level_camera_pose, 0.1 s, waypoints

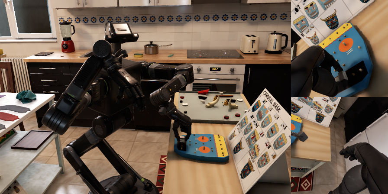R -66 361 921, 0 100 0, 83 0 -56, 96, tips 15 -12 123, 21 106 124, 4 106 125, -13 107 122, -28 104 102. L 155 593 1059, 0 100 0, -99 0 13, 9, tips 15 -30 124, 15 -62 126, 7 -45 63, -10 -42 56, -22 -41 51. Base. Camera 651, -1 34 94, 100 3 0
R483590480500600500583500444096t500500500i500500500m500500500r500500500l500500500 L539648515500600500401500513009t500500500i500500500m500500500r500500500l500500500 B500500500

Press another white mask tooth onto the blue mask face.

L539648515500600500401500513000t501491498i501509497r501501500l501500501 B500500499
